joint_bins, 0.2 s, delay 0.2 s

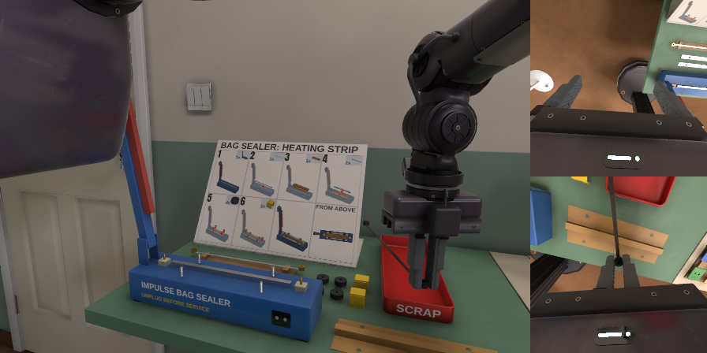R joints 91 89 -106 116 -76 -7 96, 348 -409 117, 0 0 -100, 34 -94 0, 12. L joints 139 44 -132 97 -82 33 132, 494 287 347, 0 0 -100, 0 -100 0, 110. Torso joints 777. Base. Camera -130 -349 341, 92 33 -18, 34 -94 0

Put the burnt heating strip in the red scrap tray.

125 115 128 112 134 132 145 1 128 128 128 128 128 128 128 255 128 128 128 128
